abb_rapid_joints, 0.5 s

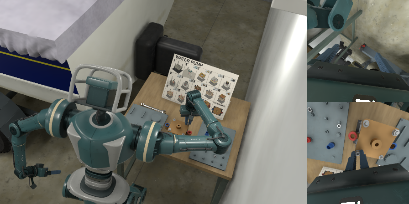R joints 75 72 -75 111 -94 92 -163, 409 -345 934, 0 0 -100, -37 93 0, 12. L joints 5 57 -119 63 -104 -66 -159, 82 390 557, 61 -46 -64, 18 87 -46, 110. Torso joints 382. Base. Camera -761 -391 2283, 67 15 -72, 27 -96 6
T_ROB_R: MoveAbsJ [74.7,71.8,-75.0,111.2,-94.1,92.0,-163.0], vmax, fine, tool0;
T_ROB_R: g_MoveTo 12.0;
T_ROB_L: MoveAbsJ [5.2,57.0,-119.4,63.0,-103.5,-66.1,-159.0], vmax, fine, tool0;
T_ROB_L: g_MoveTo 110.0;
Set_torso [382.3];
Set_base [0.0,0.0,0.0];

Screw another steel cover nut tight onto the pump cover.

T_ROB_R: MoveAbsJ [73.2,71.8,-73.9,111.2,-94.9,91.8,-132.1], vmax, fine, tool0;
T_ROB_R: g_MoveTo 7.8;
T_ROB_L: MoveAbsJ [5.2,57.1,-119.4,63.1,-103.5,-66.1,-159.1], vmax, fine, tool0;
